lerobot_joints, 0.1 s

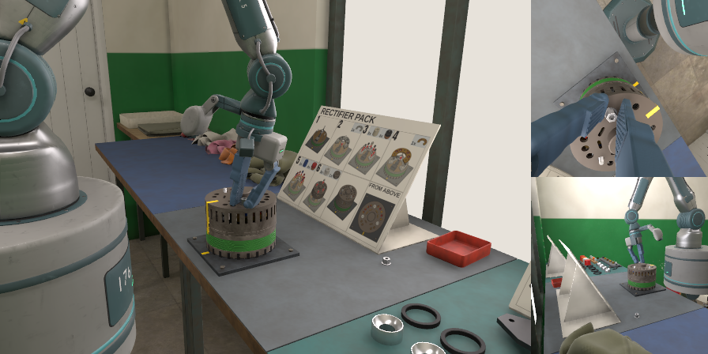R joints -17 27 130 20 34 -60, 360 154 133, -22 13 -97, -83 49 26, 17. Torso joints 255. Camera 328 -632 399, 10 96 -27, 99 -11 0
{"j1.pos": -17.4, "j2.pos": 27.1, "j3.pos": 130.4, "j4.pos": 20.3, "j5.pos": 34.0, "j6.pos": -59.9, "grip.pos": 19, "t1.pos": 255.0}

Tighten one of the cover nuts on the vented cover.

{"j1.pos": -18.5, "j2.pos": 27.6, "j3.pos": 128.9, "j4.pos": 15.6, "j5.pos": 36.1, "j6.pos": -63.9, "grip.pos": 19, "t1.pos": 255.0}
